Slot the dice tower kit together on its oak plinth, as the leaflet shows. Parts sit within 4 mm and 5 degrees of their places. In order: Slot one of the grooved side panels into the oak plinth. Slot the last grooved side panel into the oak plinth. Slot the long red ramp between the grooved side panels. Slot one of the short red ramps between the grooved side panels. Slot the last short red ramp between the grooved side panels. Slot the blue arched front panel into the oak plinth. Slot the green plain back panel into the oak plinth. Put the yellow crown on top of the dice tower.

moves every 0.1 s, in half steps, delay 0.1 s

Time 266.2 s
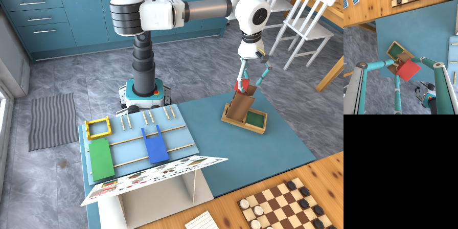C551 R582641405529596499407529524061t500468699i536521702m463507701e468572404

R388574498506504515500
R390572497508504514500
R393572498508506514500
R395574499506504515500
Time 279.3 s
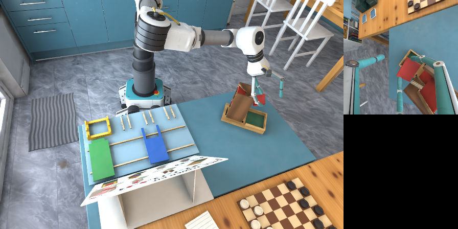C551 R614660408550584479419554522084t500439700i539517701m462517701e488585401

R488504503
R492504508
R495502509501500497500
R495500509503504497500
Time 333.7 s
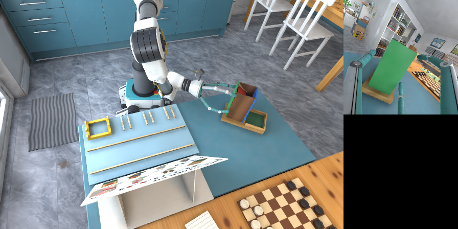C551 R580672415593498464464500407131t500406701i552531700m448531699e485597400

Rt500496498
hold
hold
R491498499
R482496499
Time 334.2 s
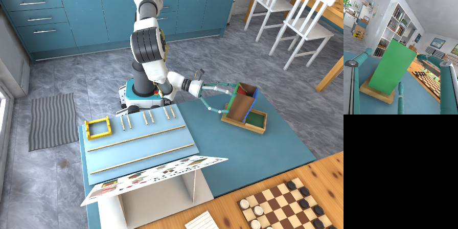C551 R580672415593498464464500407134t500401698i552530700m448530699e485597400

R467486505
R454470513
R439442520499498503500
R423424518499496507500e443408505
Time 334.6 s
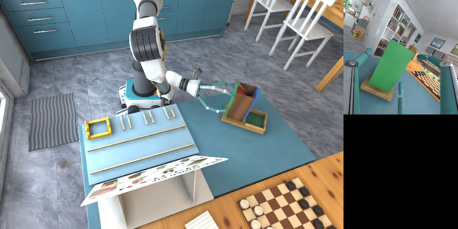C551 R576670415593498464464500407134t500401698i552530700m448530699e484595400

R394434502497490519500e426370515
R368460483498486531500
R348488465497480543500
R339502456497478549500
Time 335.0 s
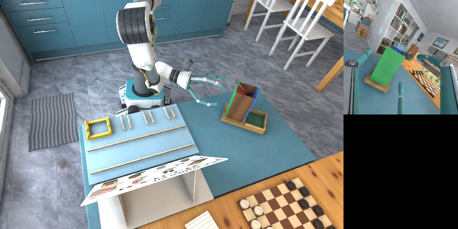C551 R559662415595508469469495405134t500401698i552530700m448530699e472572404

R336508448497478554500
R335510445498478555500
R335512445498478557500
R336512447498478557500
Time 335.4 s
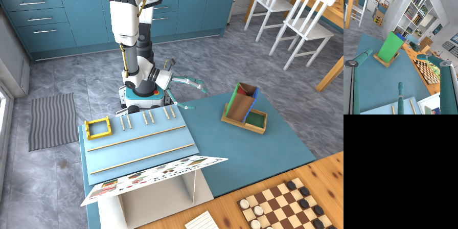C551 R534665409592534480483487402134t500401698i552530700m448530699e470549413

R336512447498480557500
R337512444498480555500
R337510444498482555500
R339510445498482557500
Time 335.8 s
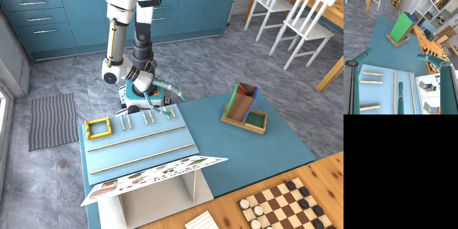C551 R508669401580559489499484401134t500401698i552530700m448530699e477540418

R342512446498482557500
R347512448498482557500
R349512447498484557500
R350512449498484557500
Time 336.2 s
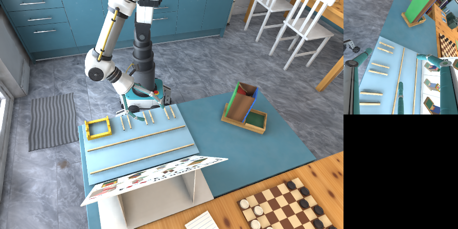C551 R486672394562578495512485402134t500401698i552530700m448530699e484539419

R351514451498486557500
R353516452499486559500
R352518450497486560500
R354520449497486560500
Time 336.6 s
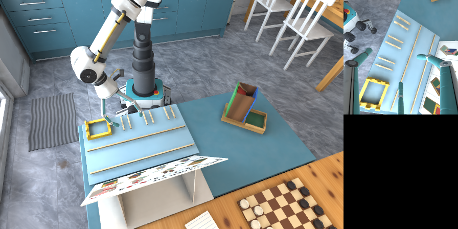C551 R458677386533594500525491403134t500401698i552530700m448530699e492546415

R365530454497486554500
R383540461496488545500
R419552474496492532500
R451554488
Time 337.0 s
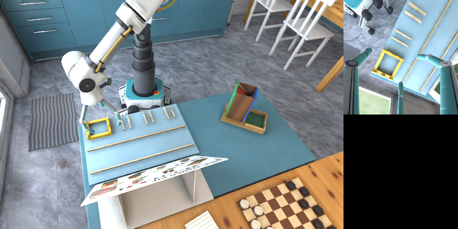C551 R436682378506600500533498406134t500401698i552530700m448530699e495556411

R477544497
R489528500
hold
hold
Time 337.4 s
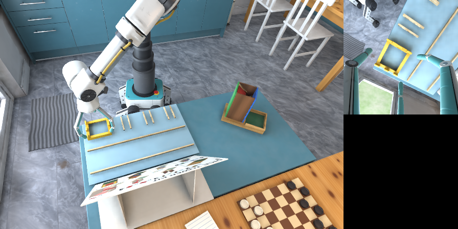C551 R431689377501600500534500406134t500401698i552530700m448530699e494560409

hold
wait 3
R502498504
hold
hold
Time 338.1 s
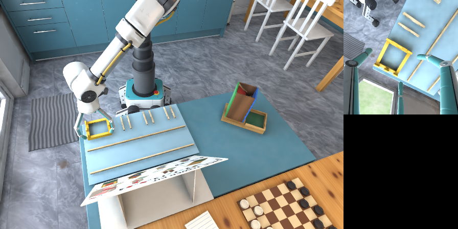C551 R431689377501600500534499406134t500401698i552530700m448530699e494560409

hold
hold
R499508503
R498518501
R499526503
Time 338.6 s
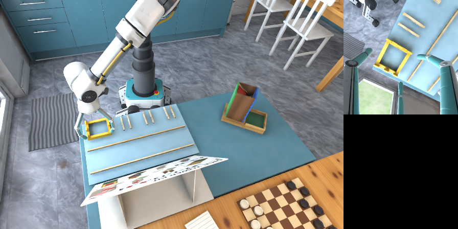C551 R431690377501600500534499406134t500401698i552530700m448530699e494560408

R501528502
R501528502500500500500
R498528501
R496530502
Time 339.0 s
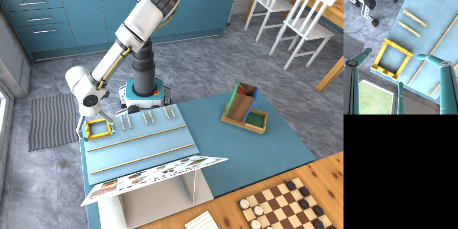C551 R431695377501600500534500406134t500401698i552530700m448530699e493563407

R497528503
R497520503
hold
hold
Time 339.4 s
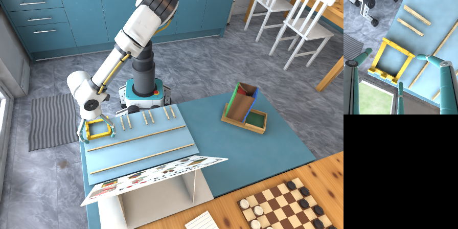C551 R431699377501600500534500406134t500401698i552530700m448530699e492566406

hold
hold
Rt500507500i490494499m510494500
Rt500515503i488493499m512493500
Rt500522505i491495500
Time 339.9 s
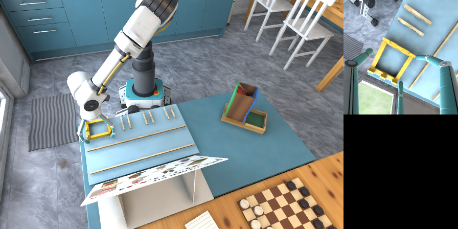C551 R431699377501600500534500406115t500410699i544525699m456526699e492566406

Rt500523504
Rt500518502
Rt500520501i499497500m501498500
Rt500524501i498493499m501493500
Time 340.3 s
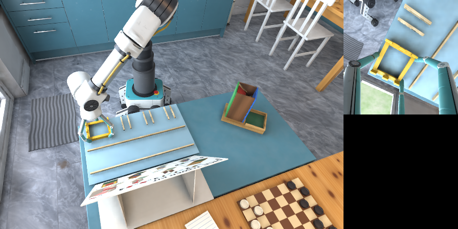C551 R431699377501600500534500406103t500427702i541528700m459528699e492566406

Rt500527501i497488499m501488500
Rt500527501i496482498m502482499
Rt500527501i496477498m503478499
Ri493476498m506476498
hold
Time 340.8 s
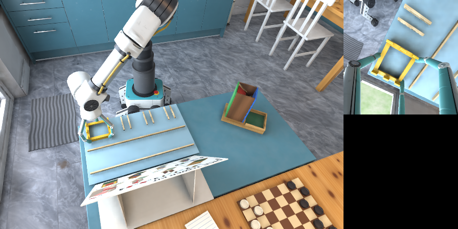C551 R431699377501600500534500406102t500428702i541528699m458528700e492566406

hold
R499480503
R500462504
R499442503
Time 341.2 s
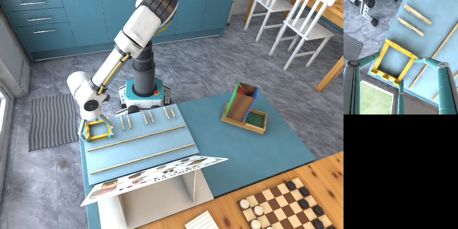C551 R431698377501600500534500406101t500426702i540526699m458526700e492565406

R500434504
R499436503
R502444504
R502460504
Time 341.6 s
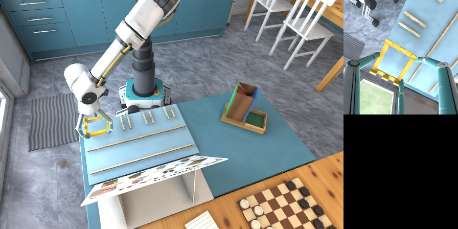C551 R431689377500600500534499406101t500426702i540526699m458526700e495559409

hold
hold
hold
hold
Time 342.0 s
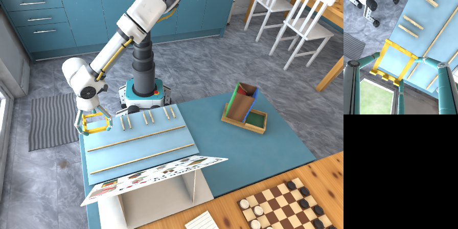C551 R431685378500600500534500406101t500426702i540526699m458526700e495558410

R499474503
R497446503
R496414502
R498392501
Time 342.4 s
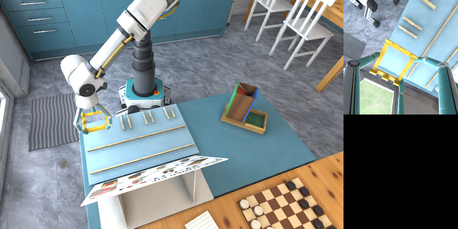C551 R431681378501600500534500406101t500426702i540526699m458526700e496556410

R501378502
R501368502
R498364505
R498368505e516454532
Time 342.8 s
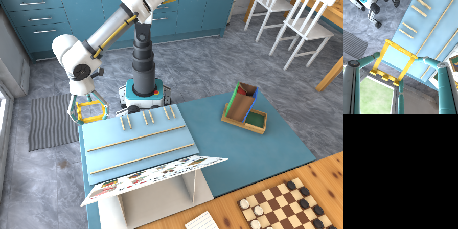C551 R431661378500600499534499406101t500426702i540526699m458526700e501546417

R497386503e509464527
R498412501e506474519
R498444501
hold
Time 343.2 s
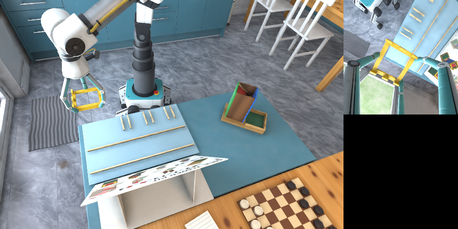C551 R431646378500600499534499406101t500426702i540526699m458526700e503540422

hold
hold
hold
hold
B503500500
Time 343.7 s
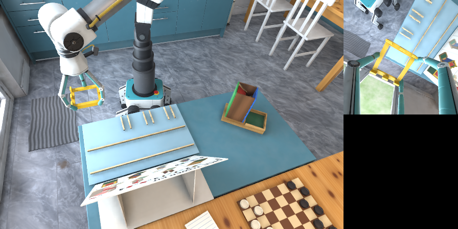C551 R431644378500600500534500406101t500426702i540526699m458526700e503540422

B510501500
B518502500
R503496503 B524503499
B531504499
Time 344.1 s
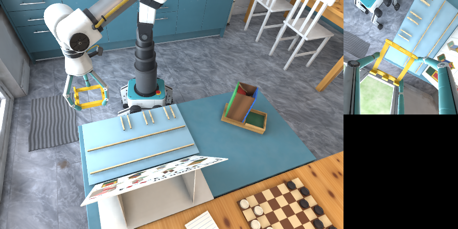C551 R437644379501600500534500406101t500426702i540526699m458526700e509540423

B538505500
B544506500
B550506499
B555506499
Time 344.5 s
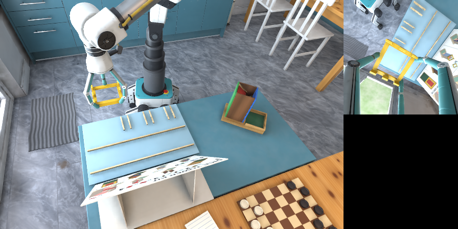C551 R454644382501600500534500406101t500426702i540526699m458526700e527540427

B560507499
B564508500
B568508500
B570508499
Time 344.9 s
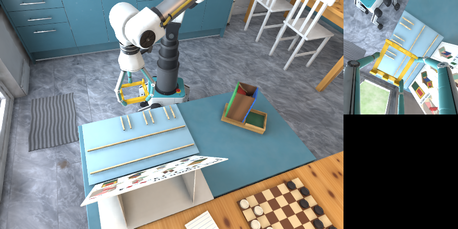C551 R481644387501600500534500406101t500426702i540526699m458526700e553540432

B572509499
B574509499
B575509499
B575509499
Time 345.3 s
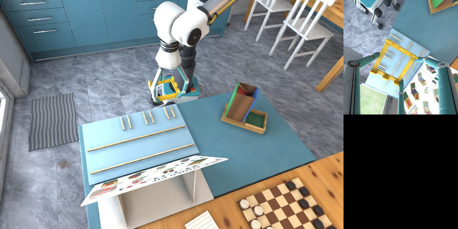C551 R511644394501600500533500406101t500426702i540526699m458526700e583540437

B573509500
B572509500
B570508499
B567508499
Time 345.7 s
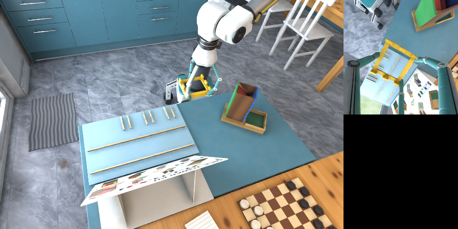C551 R541644399500600500533500406101t500426702i540526699m458526700e613540443

B563508499
B559507499
B555506500
B549506500
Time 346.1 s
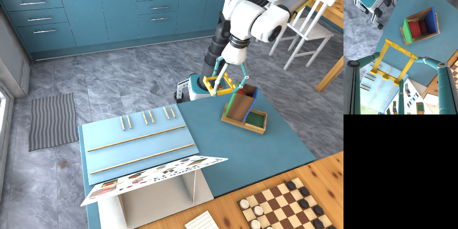C551 R566644404500600500533500406101t500426702i540526699m458526700e638540448

B543506500
B537505499
B531504499
B523502500
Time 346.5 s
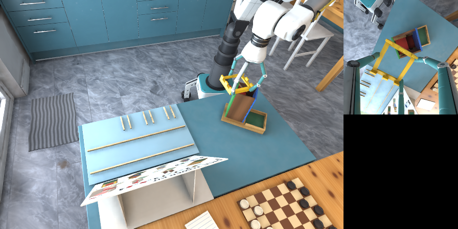C551 R580644407500600500533500406101t500426702i540526699m458526700e651540450

B516501500
B509501500
hold
hold
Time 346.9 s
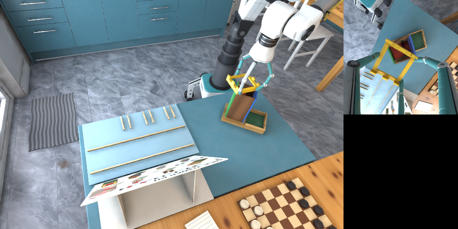C551 R586644408500600500533500406101t500426702i540526699m458526700e658540451

hold
hold
hold
R504494505498510501500
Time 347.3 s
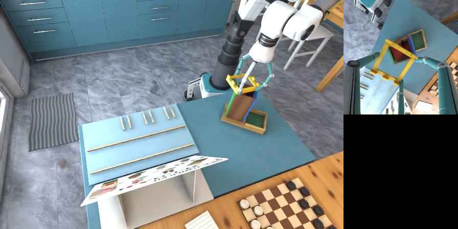C551 R586644408500600500533500406101t500426702i540526699m458526700e658540451

R509492505499520503500
R517488508497532503500
R522484510496542506500
R527482512494554507500
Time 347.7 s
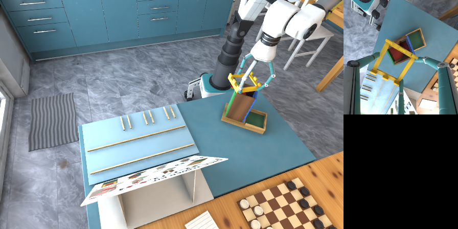C551 R588643408499600499520499402101t500426702i540526699m458526700e663540453

R532482514494562507500
R534486518493566505500
R531490517493566505500
R527504517493558505500
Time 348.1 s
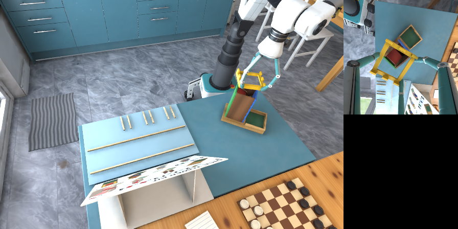C551 R592641410494600496486496401101t500426702i540526699m458526700e672542455

R521520513495546504500
R513538510497530503500
R506546504498516501500
R501538502
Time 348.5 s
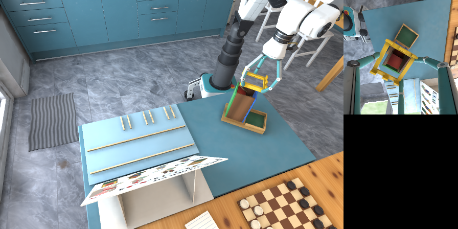C551 R595645412491600496467493406101t500426702i540526699m458526700e678546455

hold
R499510503
R499502503
hold
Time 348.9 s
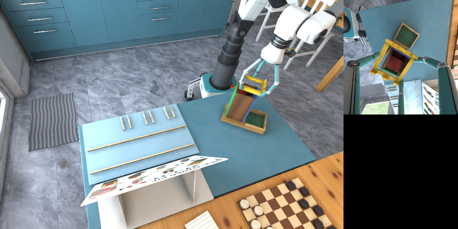C551 R596649411491600496466493406101t500426702i540526699m458526700e677547455

hold
R493500499
R490502498
R485506496
R484506494501502502500
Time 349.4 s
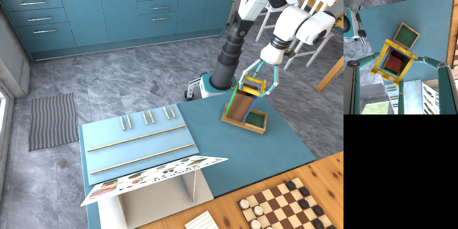C551 R595649411491600496466493406101t500426702i540526699m458526700e676547454

R483506492
R483506492
R489508494
R493510499498500501500
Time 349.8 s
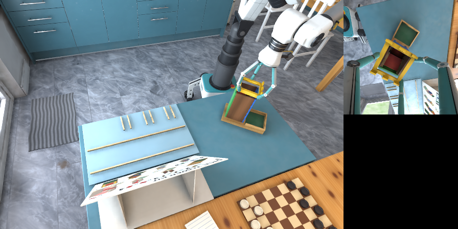C551 R593651409490599496465493407101t500426702i540526699m458526700e675549452

R496510500
R496510502
R494506501
R489504500501500497500
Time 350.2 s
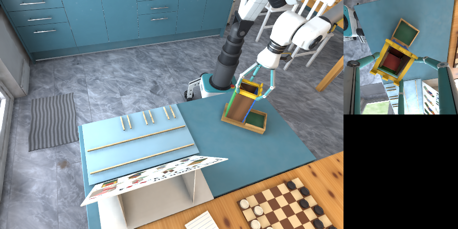C551 R592653409490599496465492407101t500426702i540526699m458526700e675550452

R489504500502500495500
R491506499504500489500
R493508499505500487500
R496510500504500485500
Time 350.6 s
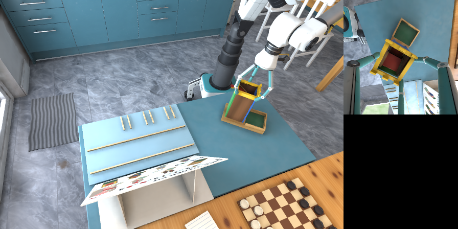C551 R591654409494600497465495406101t500426702i540526699m458526700e671550449

R496512502
R496512502501500493500
R497510503
hold
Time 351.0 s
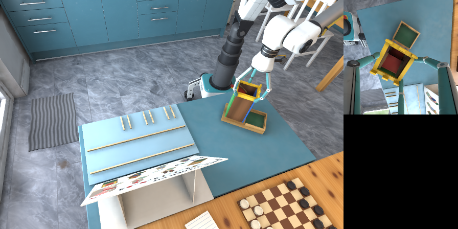C551 R591656409499600499465499406101t500426702i540526699m458526700e667551448

R499502503
hold
R501500502
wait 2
R499500503t500496502i520512500m480512500
Rt500500503i523513498m477513498
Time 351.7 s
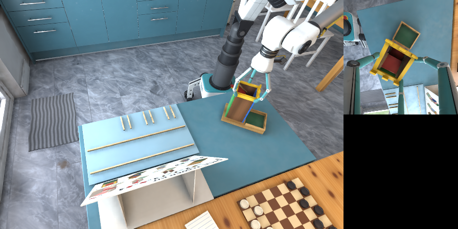C551 R592656409499600499465499406104t500425702i542527700m456527700e667551447

Rt500502503i523513498m477513498
Rt500494501i511507498m490507498
Rt500488499i498499501m502499501
Rt500483496i493496501m507496501
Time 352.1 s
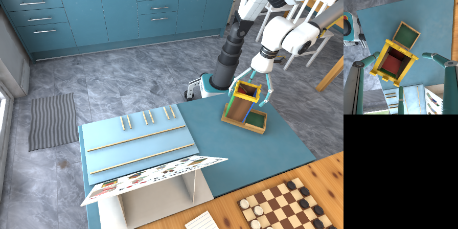C551 R592656409499600499465499406143t500418705i564540698m434539699e667551447

Rt500485495i493495501m508495501
Rt500490496
Rt500494498i499498501
Rt500497499m500499500
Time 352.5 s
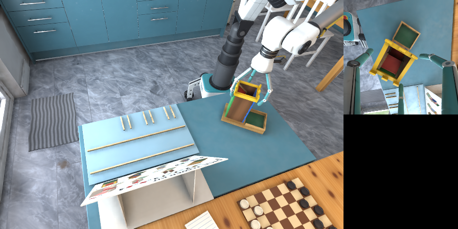C551 R592656409499600499465499406142t500402699i558535700m442534699e667551447

Ri500499500
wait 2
R499478503
R499456503
R500434504
R499420513
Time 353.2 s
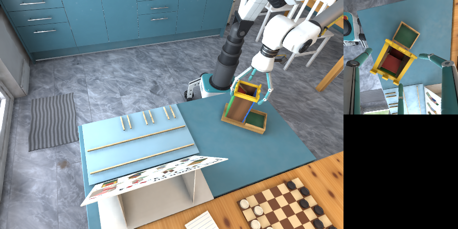C551 R592654409499600499465498406143t500401699i557534699m442534699e668550448

R501412532
R507410556
R511412576
R514418583
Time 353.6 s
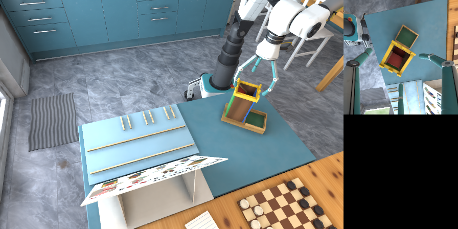C551 R592642412499600499465498406143t500401699i558534699m442534699e671545453

R513434575e537488530
R509448561e535512511
R506468539e525522498
Ri501500500
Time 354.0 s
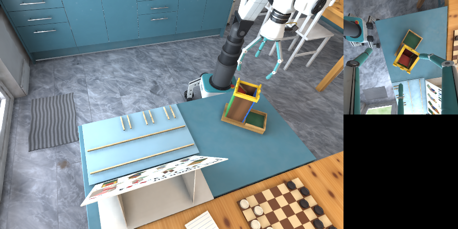C551 R594630425499600498465498406143t500401699i558534699m442534699e678542459

hold
hold
R497498503
hold
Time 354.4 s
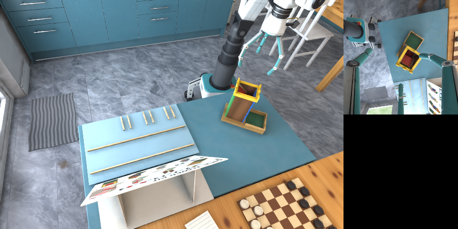C551 R595629426499600499465499406143t500401699i558534699m442534699e679542459

hold
hold
hold
R494498502
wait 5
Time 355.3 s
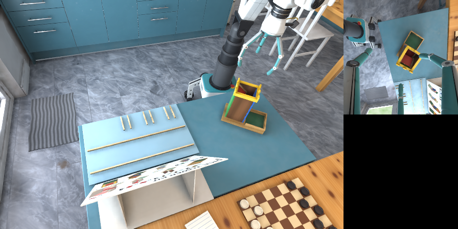C551 R595629426499600499465499406143t500401699i558534699m442534699e678542459

hold
hold
hold
hold
